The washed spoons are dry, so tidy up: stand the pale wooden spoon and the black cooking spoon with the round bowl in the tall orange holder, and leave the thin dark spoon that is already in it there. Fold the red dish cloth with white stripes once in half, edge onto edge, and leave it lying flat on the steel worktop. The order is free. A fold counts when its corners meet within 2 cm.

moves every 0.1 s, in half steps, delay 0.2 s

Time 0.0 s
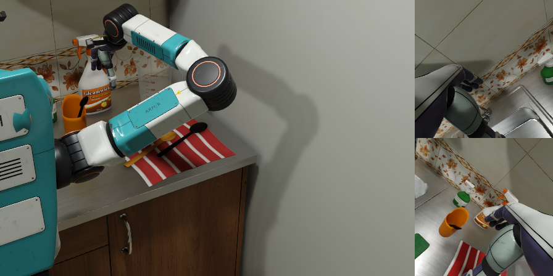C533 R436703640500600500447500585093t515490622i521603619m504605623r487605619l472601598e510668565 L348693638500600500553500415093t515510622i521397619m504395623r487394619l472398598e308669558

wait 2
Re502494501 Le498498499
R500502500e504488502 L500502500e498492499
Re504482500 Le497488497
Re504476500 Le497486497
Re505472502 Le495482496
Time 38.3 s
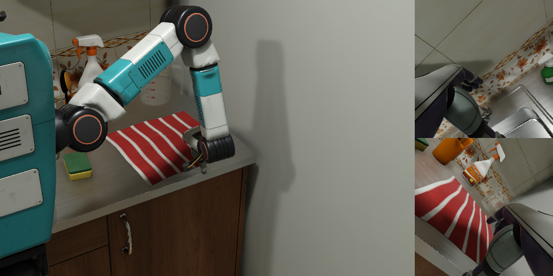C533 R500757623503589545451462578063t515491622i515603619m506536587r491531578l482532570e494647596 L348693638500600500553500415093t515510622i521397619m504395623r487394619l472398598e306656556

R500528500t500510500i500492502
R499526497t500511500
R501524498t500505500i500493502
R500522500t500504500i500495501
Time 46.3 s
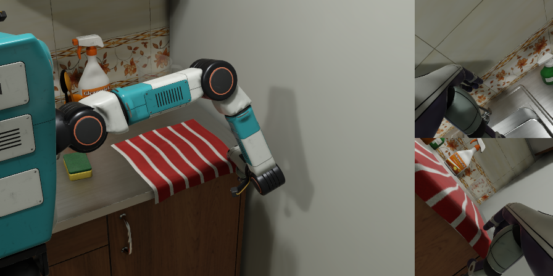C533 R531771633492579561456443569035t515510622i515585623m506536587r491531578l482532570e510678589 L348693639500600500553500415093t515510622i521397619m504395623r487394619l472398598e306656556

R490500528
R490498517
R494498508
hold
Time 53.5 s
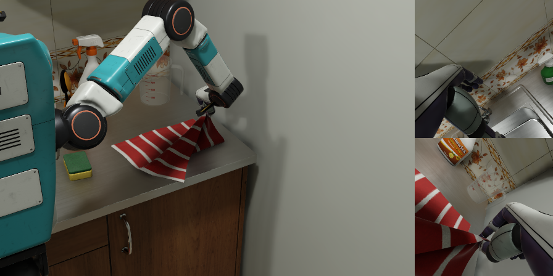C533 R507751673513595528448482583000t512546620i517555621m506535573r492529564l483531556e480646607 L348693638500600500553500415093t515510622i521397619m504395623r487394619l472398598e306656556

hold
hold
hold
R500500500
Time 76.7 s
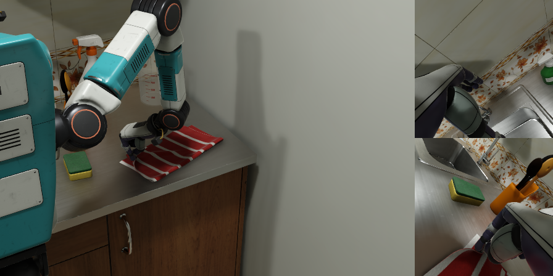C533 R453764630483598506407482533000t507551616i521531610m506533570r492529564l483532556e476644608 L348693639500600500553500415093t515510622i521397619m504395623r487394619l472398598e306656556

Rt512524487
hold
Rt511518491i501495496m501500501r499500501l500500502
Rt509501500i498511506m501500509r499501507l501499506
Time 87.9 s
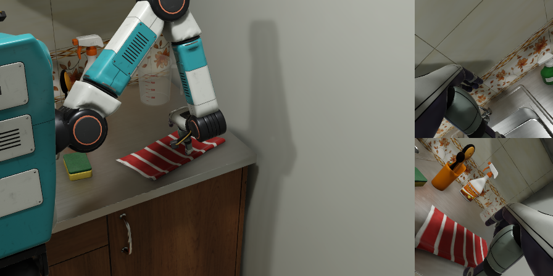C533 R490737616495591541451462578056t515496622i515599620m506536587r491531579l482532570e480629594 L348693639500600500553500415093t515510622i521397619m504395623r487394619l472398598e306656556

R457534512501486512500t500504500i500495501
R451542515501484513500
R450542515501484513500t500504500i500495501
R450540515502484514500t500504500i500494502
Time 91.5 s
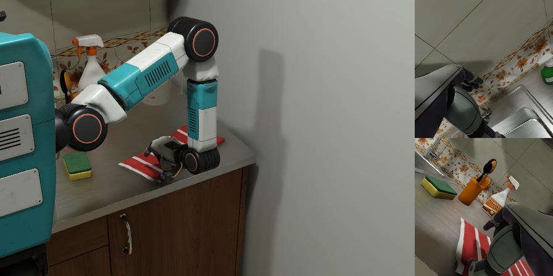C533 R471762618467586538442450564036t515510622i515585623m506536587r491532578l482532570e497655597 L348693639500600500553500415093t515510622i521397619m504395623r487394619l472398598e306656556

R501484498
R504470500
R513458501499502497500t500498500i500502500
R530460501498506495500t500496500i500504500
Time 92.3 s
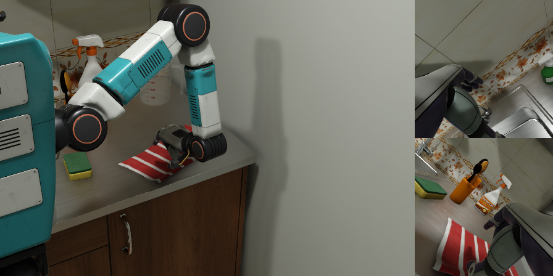C533 R485751619477589539445455570041t515506622i515589622m506536587r491532578l482532570e492645597 L348693639500600500553500415093t515510622i521397619m504395623r487394619l472398598e306656556

R585488506498518484500t500499500i500501500
R586488504500516485500t500496500i500504499
R578490502499516487500t500494500i500506499
R548494502500510491500t500491500i500509498
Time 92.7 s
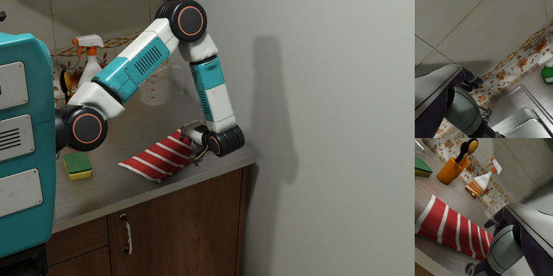C533 R501749620490591541449460576046t515503622i515592622m506536587r491532578l482532570e491644597 L348693639500600500553500415093t515510622i521397619m504395623r487394619l472398598e306656556

Rt500489500i500509498
hold
hold
hold
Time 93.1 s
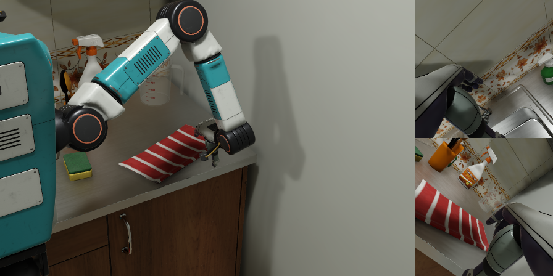C533 R508748620495591541450462578063t515491622i515602619m506536587r491532578l482532570e491644597 L348693639500600500553500415093t515510622i521397619m504395623r487394619l472398598e306656556

hold
hold
hold
hold
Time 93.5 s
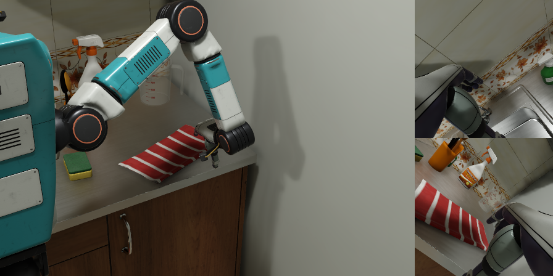C533 R508748620495591541450462578064t515490622i515603619m506536587r491532578l482532570e491644597 L348693638500600500553500415093t515510622i521397619m504395623r487394619l472398598e306656556

hold
hold
hold
hold
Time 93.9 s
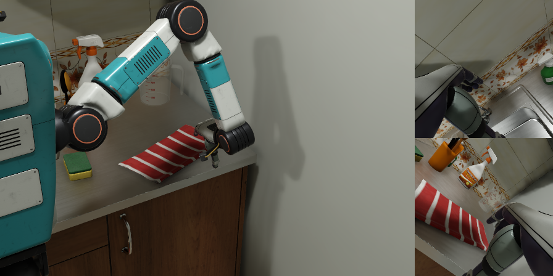C533 R508748620495591541450462578064t515490622i515603619m506536587r491532578l482532570e491644597 L348693638500600500553500415093t515510622i521397619m504395623r487394619l472398598e306656556

hold
hold
hold
hold
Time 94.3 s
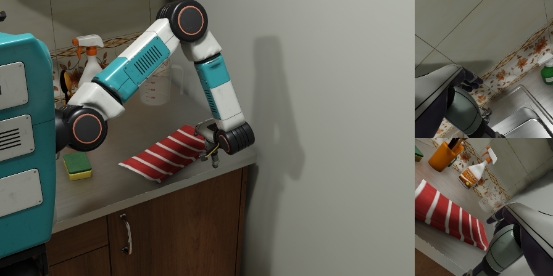C533 R508748620495591541450462578064t515490622i515603619m506536587r491532578l482532570e491644597 L348693638500600500553500415093t515510622i521397619m504395623r487394619l472398598e306656556

done
